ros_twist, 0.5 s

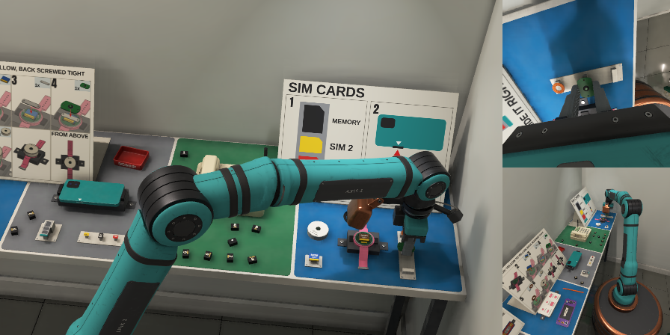R 676 -515 37, 0 0 -100, -91 -41 0, 25. Camera -457 -722 1312, 63 35 -69, 50 -87 2

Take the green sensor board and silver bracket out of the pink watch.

twist: {linear: {x: 0.002, y: -0.005, z: -0.015}, angular: {x: 0.00, y: 0.00, z: 0.00}}
gripper: {position: 0.023}
